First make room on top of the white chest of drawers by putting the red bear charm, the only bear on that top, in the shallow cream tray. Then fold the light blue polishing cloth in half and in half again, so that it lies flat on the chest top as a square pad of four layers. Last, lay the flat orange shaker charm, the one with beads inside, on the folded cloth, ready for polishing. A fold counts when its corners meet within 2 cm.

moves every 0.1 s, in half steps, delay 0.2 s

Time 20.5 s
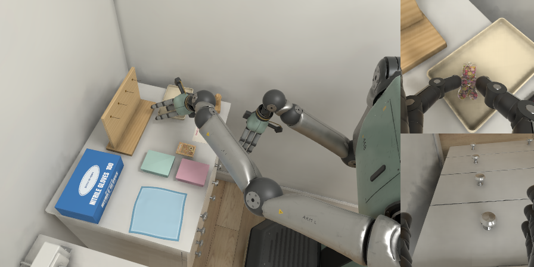C553 R554735426475597506475500403126t500425645i523574647m500574647r477574647e647714394 L482712444454569556581506559015t500519644i523417643m500486645r477416643e548670331

hold
L501508502
L501520504
L504522505
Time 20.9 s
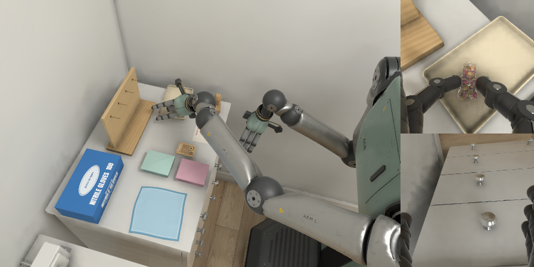C553 R554735426475597506475500403126t500425645i523574647m500574647r477574647e647714394 L483713445454569556581506559015t500519644i523417643m500486645r477416643e549670332

L505520504
L504510502
Lt500495499i500496497m500507498r500496497
L502496499t500498499i500498499m500502499r500498499
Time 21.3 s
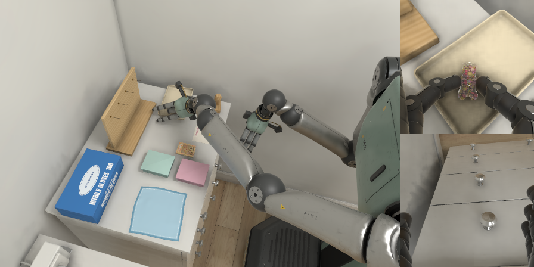C553 R554735426475597506475500403126t500425645i523574647m500574647r477574647e647714394 L483718446454569556581506559015t500519644i523417643m500486645r477416643e550669334

Lt500501500i500499500m500499500r500499500
L502494499
Lt500501500
Lt500502500m500499500
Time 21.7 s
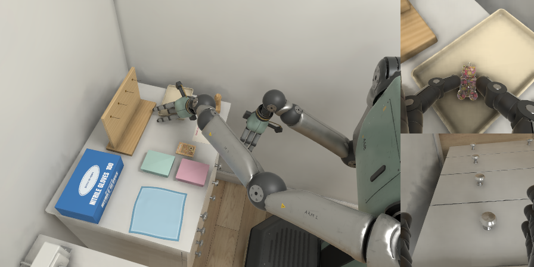C553 R554735426475597506475500403126t500425645i523574647m500574647r477574647e647714394 L483719447454569556581506559016t500519644i523417644m500485645r477417644e551669335

Lt500504500i500497498m500496500r500497498
hold
Li500491494m500496500r500491494
Lt500501501i500489492m500497501r500489492
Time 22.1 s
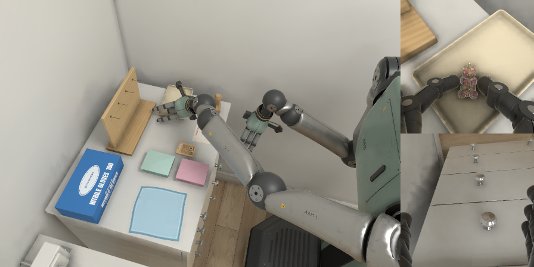C553 R554735426475597506475500403126t500425645i523574647m500574647r477574647e647714394 L483718447454569556581506559020t500521644i523416643m500483645r477416643e551669335

Lt500501501i500490493m500497501r500490493
Li500490492r500491493
L503496498i500492494r500493494
Lr500495496
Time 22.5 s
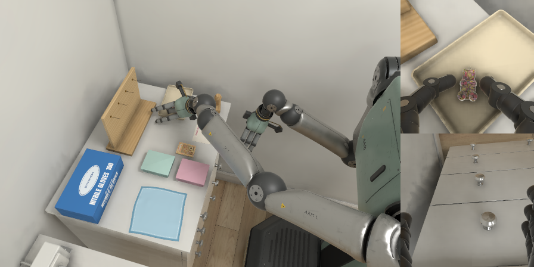C553 R554735426475597506475500403126t500425645i523574647m500574647r477574647e647714394 L483718447454569556581506559026t500523644i523407637m500480646r477407637e551669335

Li500497497r500496496
hold
Li500497497r500498498
Li500497498
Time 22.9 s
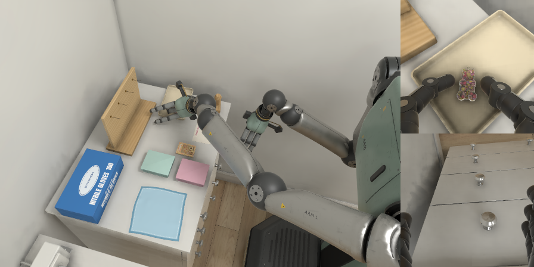C553 R554735426475597506475500403126t500425645i523574647m500574647r477574647e647714394 L483718447454569556581506559028t500524645i523399631m500478646r477399631e551669335

R500490497e498492501 L500490497e498486504
R500478497e498480501 L500478497i500497497e498472504
R502464499e500466500 L502462496e500460503
R502454499e497458500 L503452498i500499499e500456503
